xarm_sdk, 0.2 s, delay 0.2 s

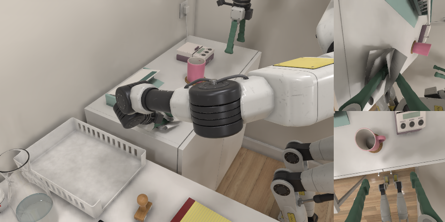R 510 -44 983, 0 0 -100, 0 -100 0, 124. L 604 339 818, -5 -82 -57, -4 -57 82, 2. Camera 170 1057 1469, 42 -68 -60, -85 -52 0
right.set_servo_cartesian([510.2, -44.0, 983.3, -180.0, 0.0, 0.0])
right.set_gripper_position(850)
left.set_servo_cartesian([604.4, 338.7, 818.2, 125.1, -0.2, -3.9])
left.set_gripper_position(11)

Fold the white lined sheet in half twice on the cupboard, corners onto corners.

right.set_servo_cartesian([510.4, -44.0, 983.2, -180.0, 0.0, 0.0])
left.set_servo_cartesian([604.4, 338.4, 822.8, 130.8, 0.0, -3.9])
left.set_gripper_position(0)
